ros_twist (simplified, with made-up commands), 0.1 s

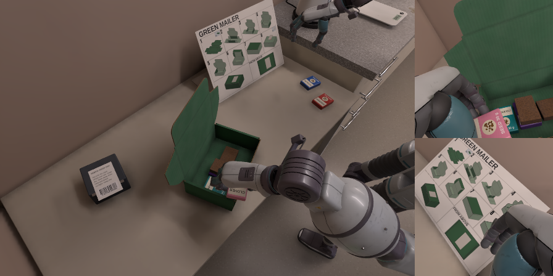R 529 -219 977, 7 1 -100, 98 20 7, 67, tips 21 14 153, 30 102 155, 5 102 155. L 411 493 943, 9 -18 -98, -91 -42 -1, 50, tips 21 -20 153, 30 -89 154, 6 -90 154. Base. Camera 284 819 1628, 34 -48 -81, -81 -59 0

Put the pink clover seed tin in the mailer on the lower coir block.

right_twist: {linear: {x: 0.000, y: 0.000, z: 0.000}, angular: {x: 0.00, y: 0.00, z: 0.00}}
right_gripper: {position: 0.067}
right_thumb: {thumb_x: 0.000, thumb_y: 0.000, thumb_z: 0.000}
right_index: {index_x: 0.000, index_y: 0.000, index_z: 0.000}
right_middle: {middle_x: 0.000, middle_y: 0.000, middle_z: 0.000}
left_twist: {linear: {x: 0.140, y: -0.188, z: -0.026}, angular: {x: -0.07, y: -0.02, z: -0.32}}
left_gripper: {position: 0.035}
left_thumb: {thumb_x: 0.000, thumb_y: 0.000, thumb_z: 0.000}
left_index: {index_x: 0.000, index_y: 0.000, index_z: 0.000}
left_middle: {middle_x: 0.000, middle_y: 0.000, middle_z: 0.000}
cmd_vel: {linear: {x: 0.000, y: 0.000}, angular: {z: 0.00}}
